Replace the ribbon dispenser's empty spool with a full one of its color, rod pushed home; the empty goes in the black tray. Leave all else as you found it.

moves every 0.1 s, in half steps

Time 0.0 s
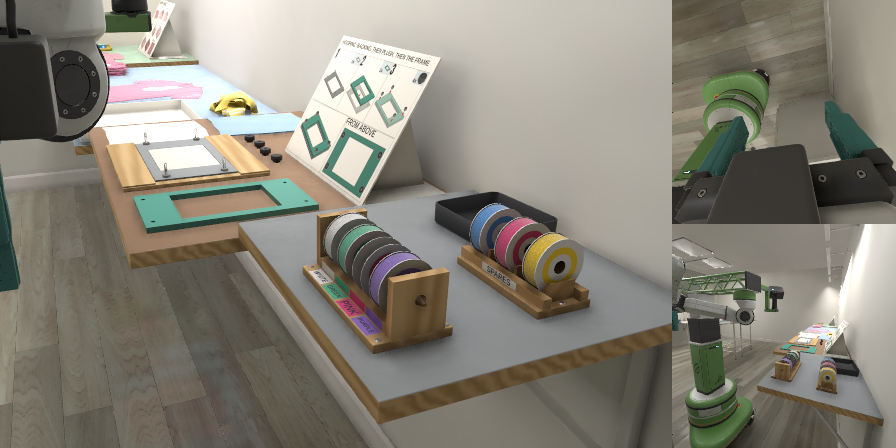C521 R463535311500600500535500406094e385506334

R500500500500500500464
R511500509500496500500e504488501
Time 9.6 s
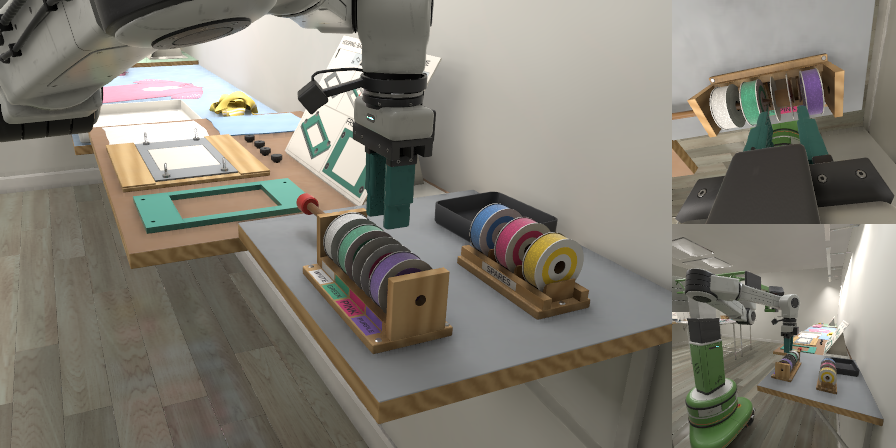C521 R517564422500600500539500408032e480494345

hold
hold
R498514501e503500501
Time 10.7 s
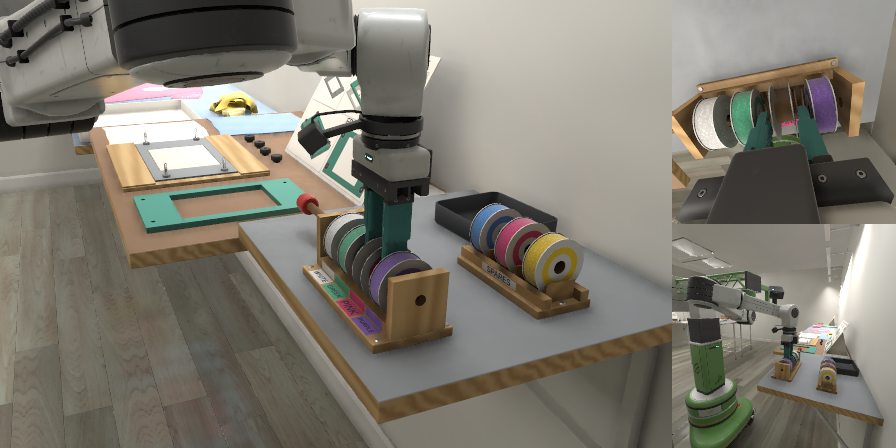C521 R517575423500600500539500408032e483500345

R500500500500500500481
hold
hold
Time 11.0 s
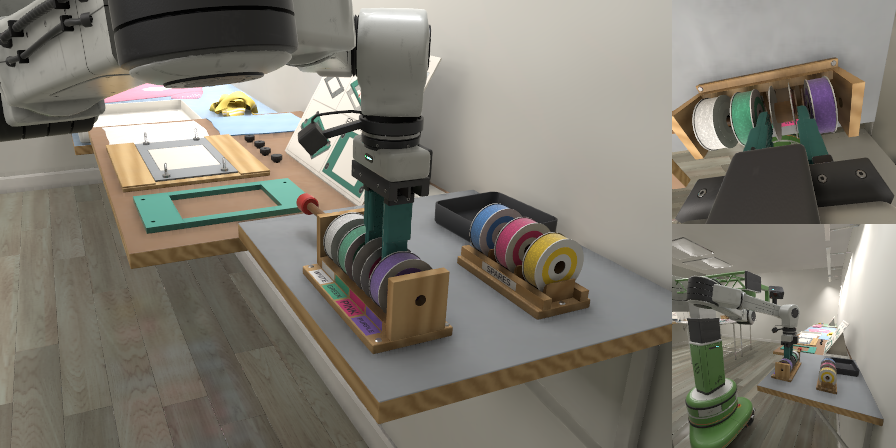C521 R517575423500600500539500408029e483500345

hold
hold
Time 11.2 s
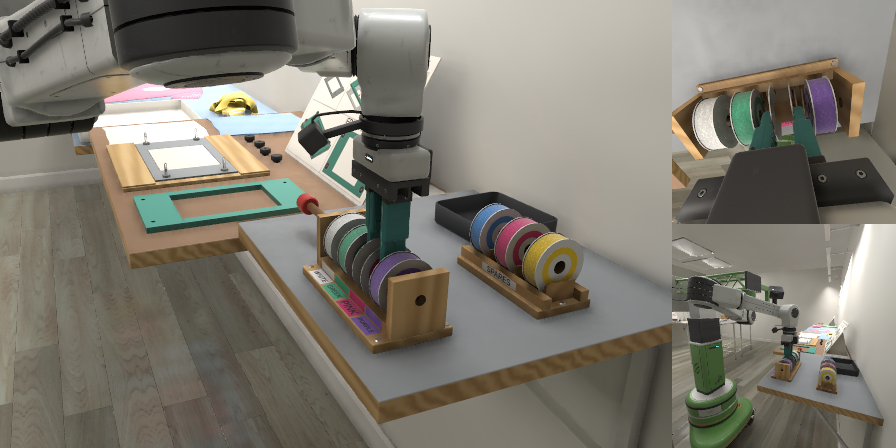C521 R517575423500600500539500408023e483500345

hold
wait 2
R500482500
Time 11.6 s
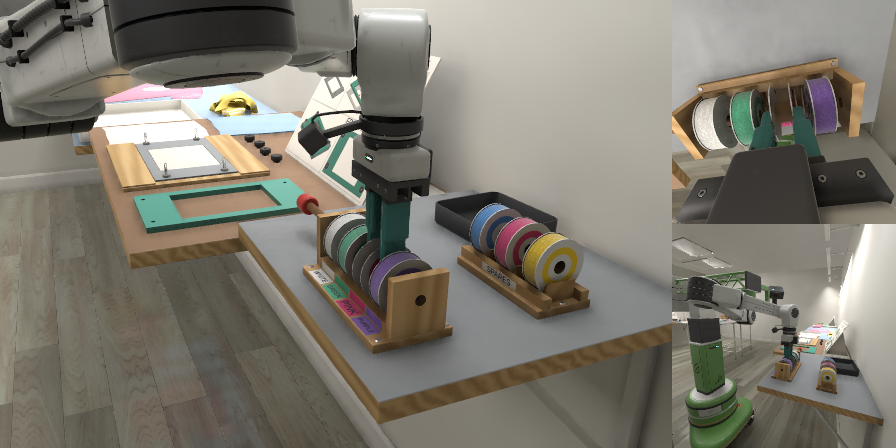C521 R517575423500600500539500408023e483500345

R499460498
R500432500e482454504
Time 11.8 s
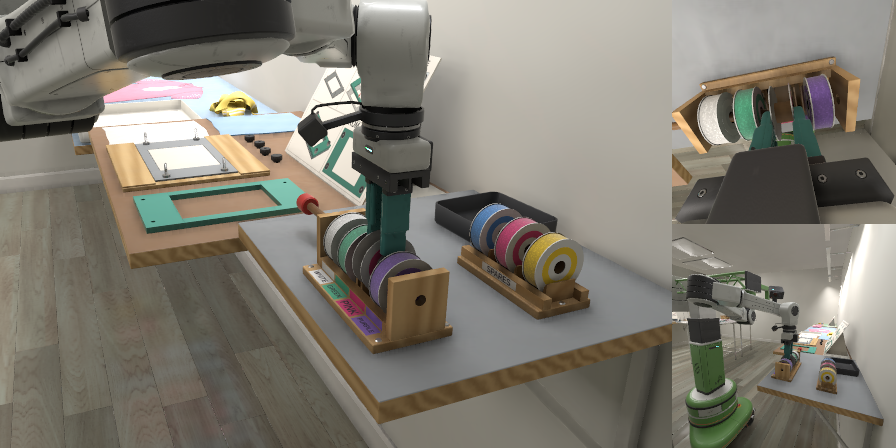C521 R517571423500600500539500408023e482498345

R504414505e489466506
R518410523e514486517
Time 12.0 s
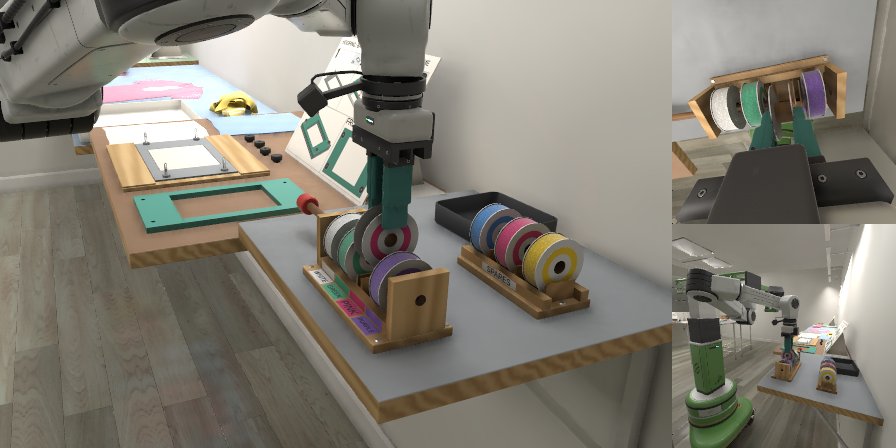C521 R517562423500600500539500408023e481494346

R533422542e538486538
R550454568e560484562
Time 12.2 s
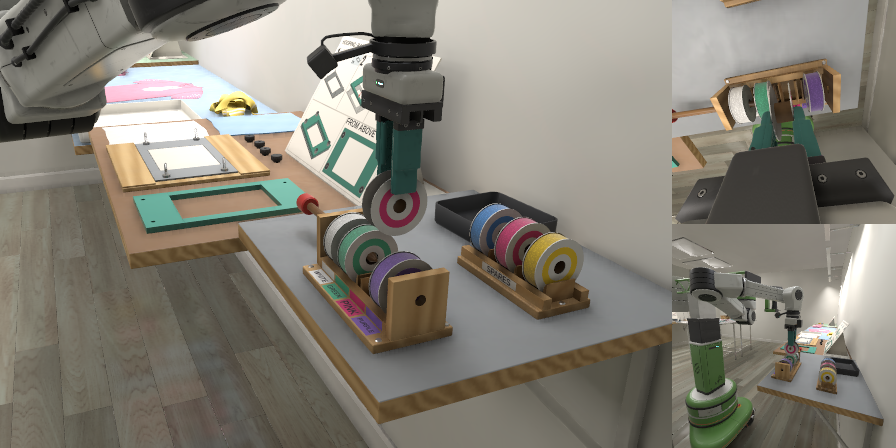C521 R521553427500600500539500408023e484492349

R562484585e572492579
R567500594e575502587
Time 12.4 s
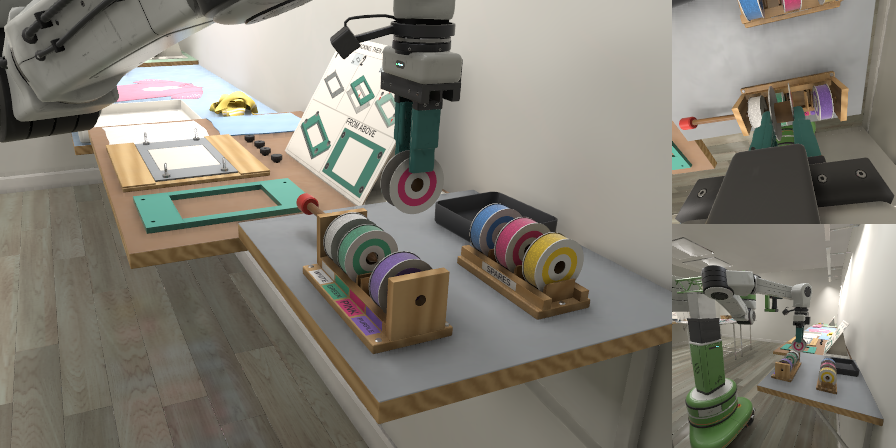C521 R527551436499600500539500408023e492491358

R566502592e569508589
R569504589e561508589
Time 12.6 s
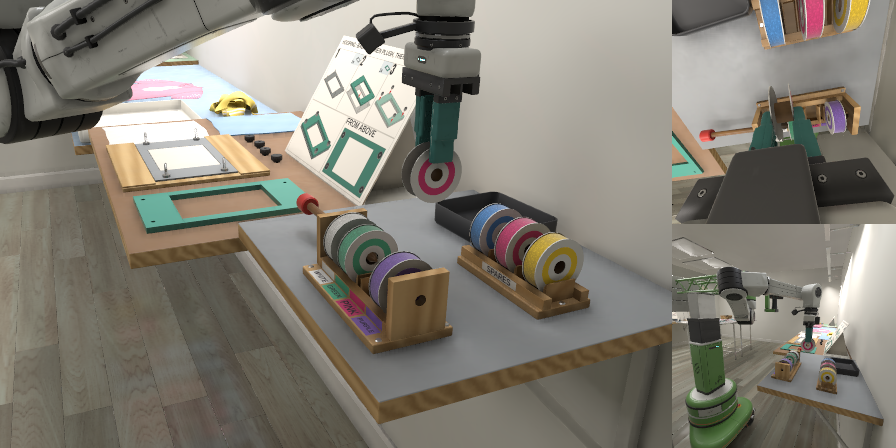C521 R534551445499600500539500408023e500492367

R571506588e555512591
R571504588e550516595
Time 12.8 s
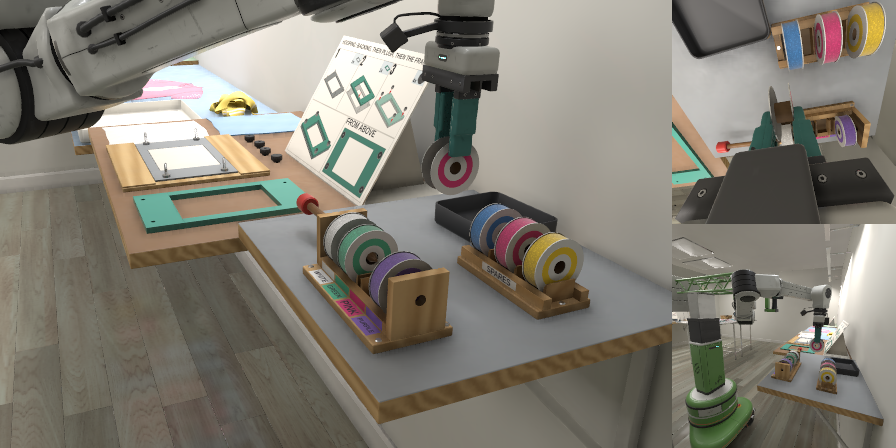C521 R542552455499600500539500408023e506493377

R569504589e543516598
R566512592e538520601
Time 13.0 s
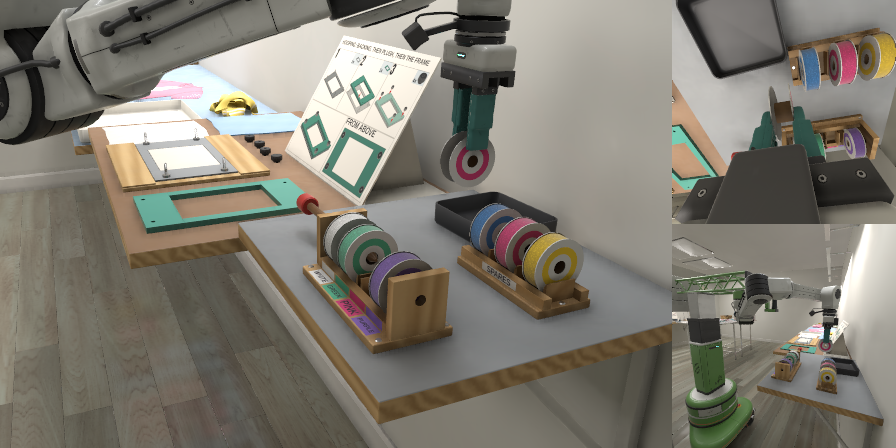C521 R549552464499600500539500408023e511495387

R563522591e534528605
R560532586e526532599
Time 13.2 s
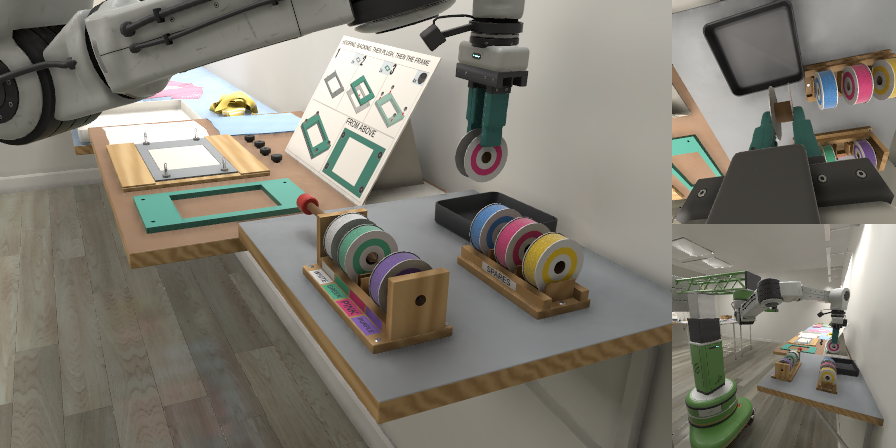C521 R556554474499600500539500408023e514498399

R554534575
R541526554
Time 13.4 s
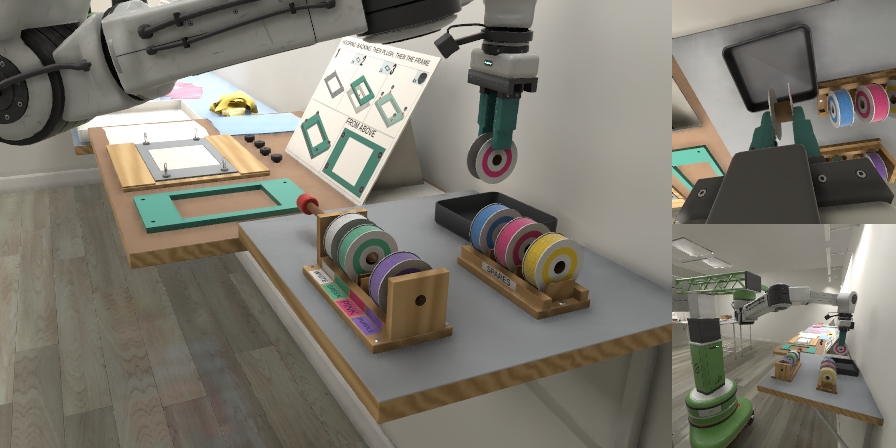C521 R561558482499600500539500408023e517501409

R529518530
R514508512
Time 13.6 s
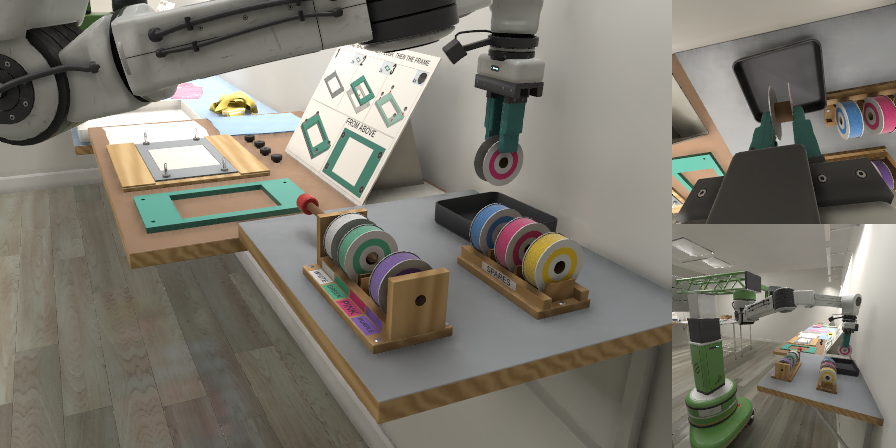C521 R564560486499600500539500408023e517503414

hold
R500500500
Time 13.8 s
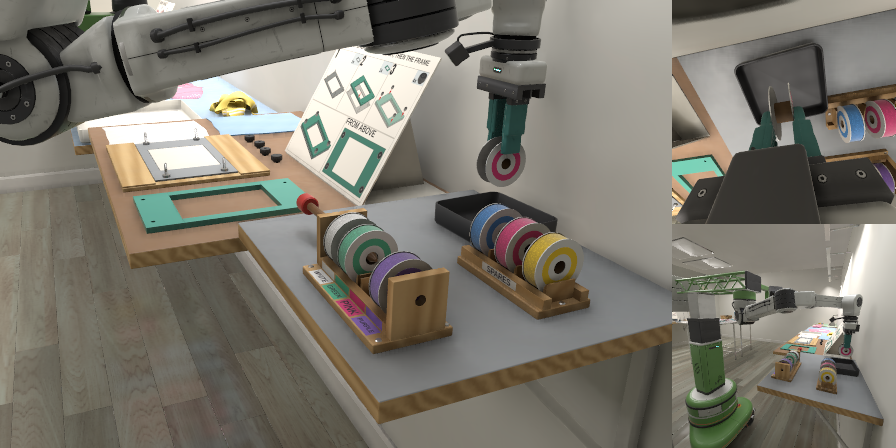C521 R565560486500600500539500408023e518504415

hold
R500502500
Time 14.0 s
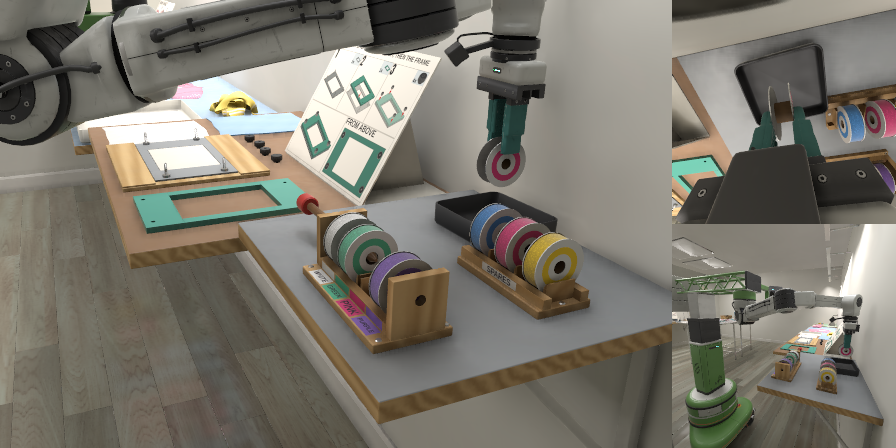C521 R565560486500600500539500408023e518504415

R500514500
R499530498
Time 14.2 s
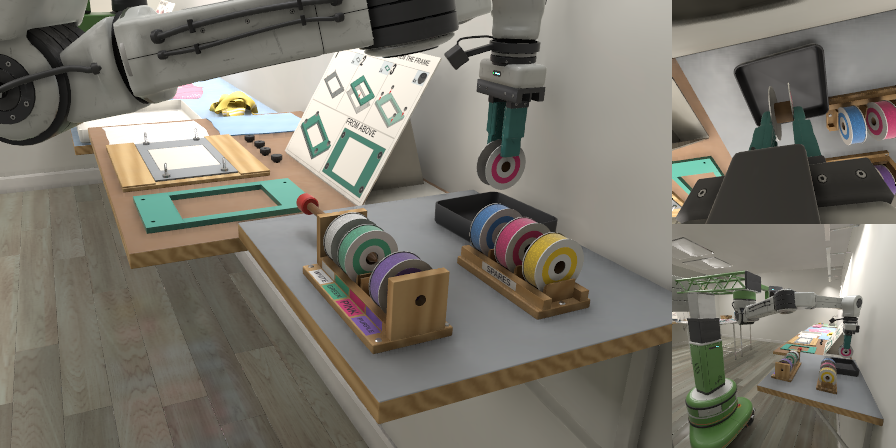C521 R565562486500600500539500408023e518504415

R499550498
R499562498e504528494
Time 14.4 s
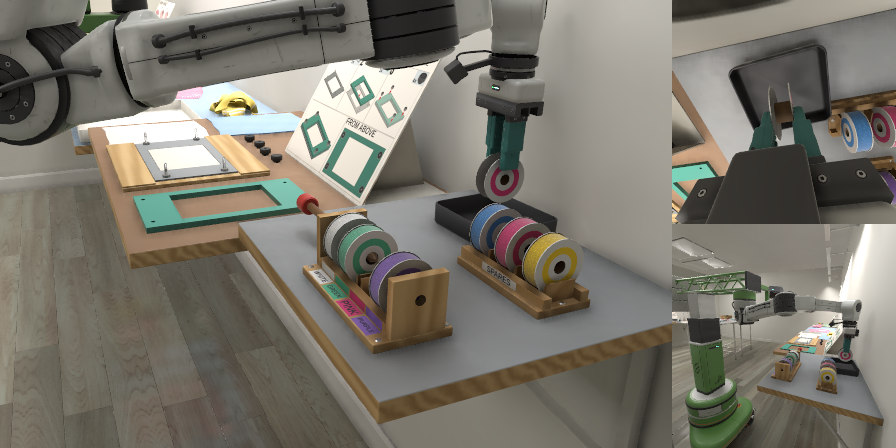C521 R565568486500600500539500408023e518507414

R500558500e503524497
R499544498
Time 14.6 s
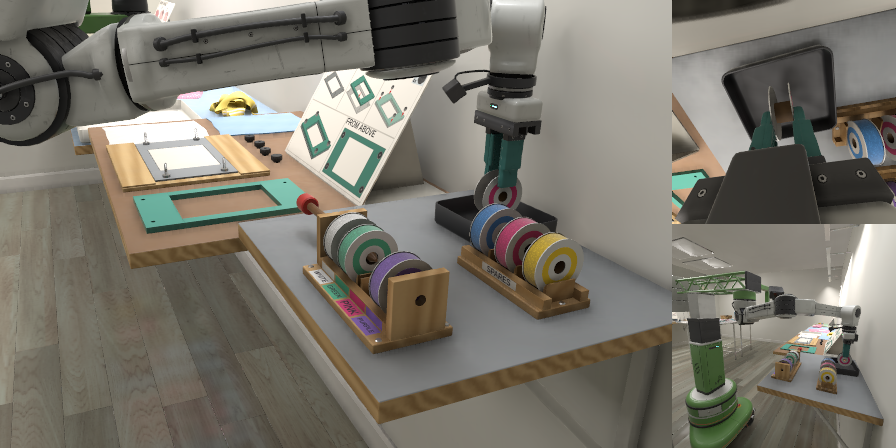C521 R565574486500600500539500408023e519510414

R501530497
R501522497500500500516
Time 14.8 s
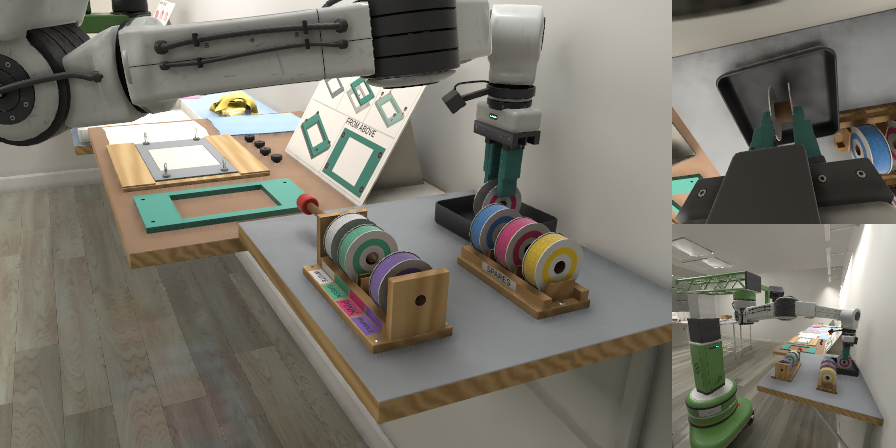C521 R565577486500600500539500408023e519512414

R500510500
hold
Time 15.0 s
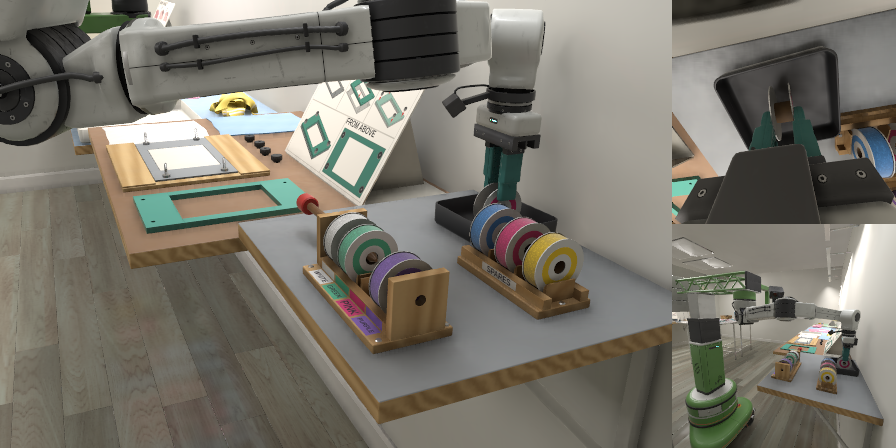C521 R565578486499600500539500408023e519513414

hold
hold
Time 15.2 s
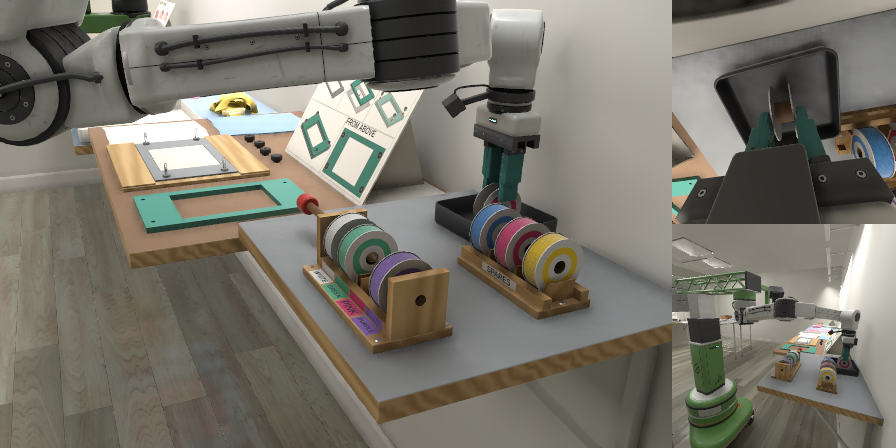C521 R565578486500600500539500408034e519513414

hold
hold
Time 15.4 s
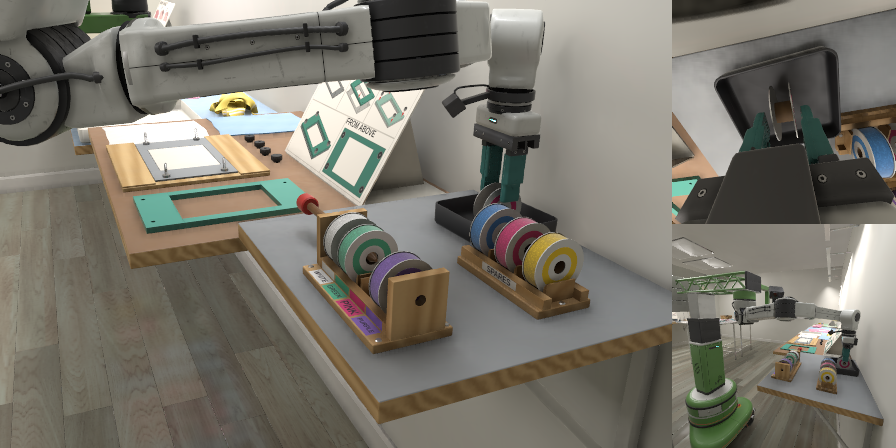C521 R565578486500600500539500408039e519513414

hold
hold
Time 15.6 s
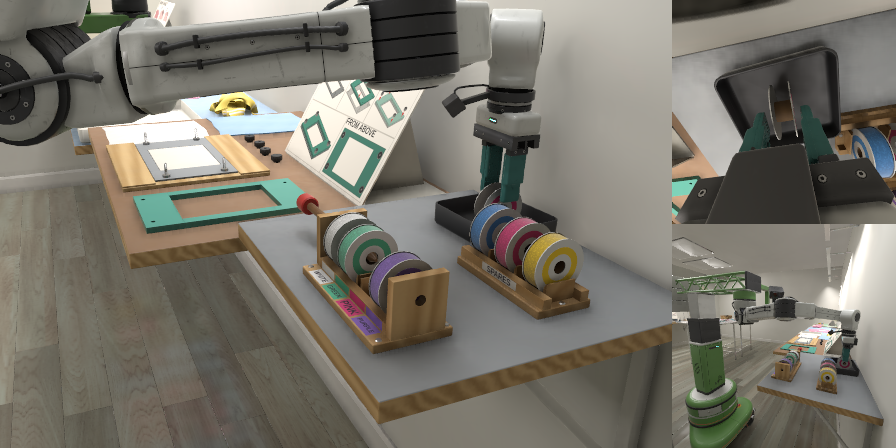C521 R565578486500600500539500408039e519513414

hold
R500482500
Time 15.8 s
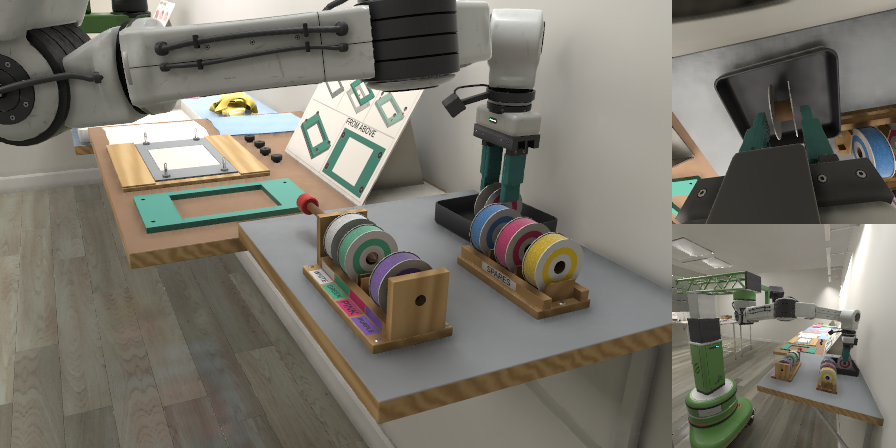C521 R565578486499600500539500408039e519513414

R499462498
R499438490
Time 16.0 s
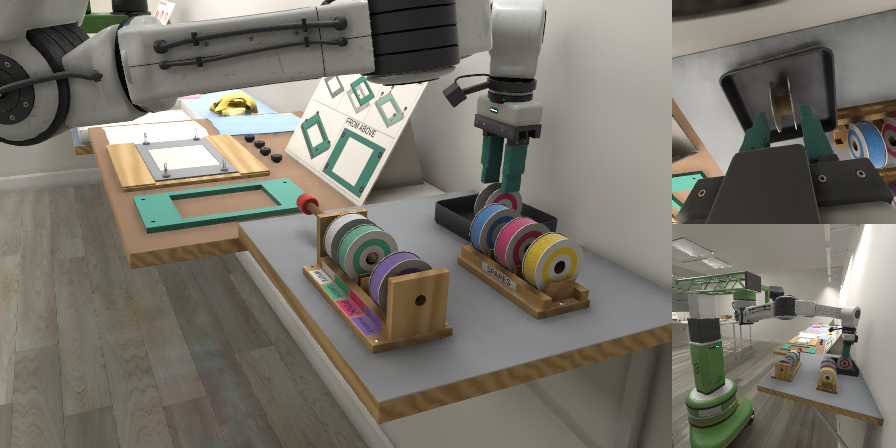C521 R565573485500600500539500408039e519511413

R498428475e491454478
R496440444
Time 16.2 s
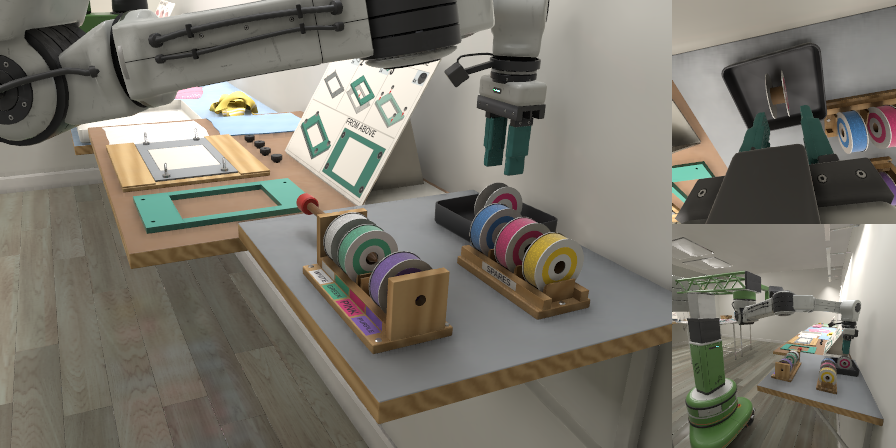C521 R565565482500600500539500408039e518507411

R495466413
R498488398
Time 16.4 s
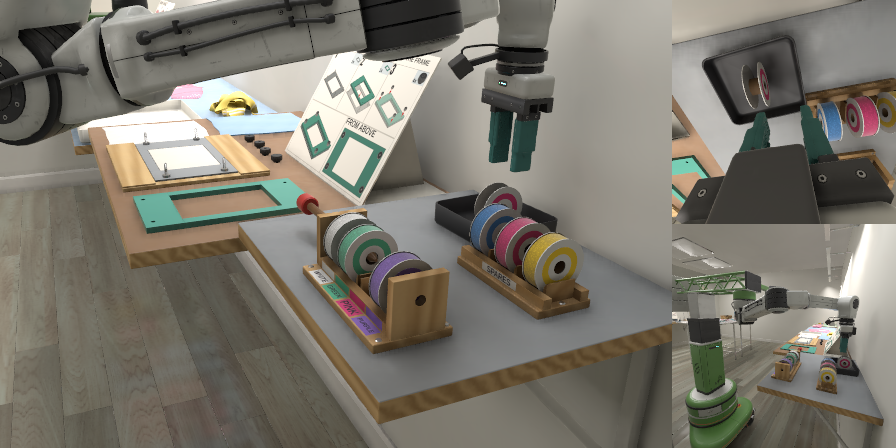C521 R565563472500600500539500408039e517504403

R499500395e481492409
R497504396e475492411
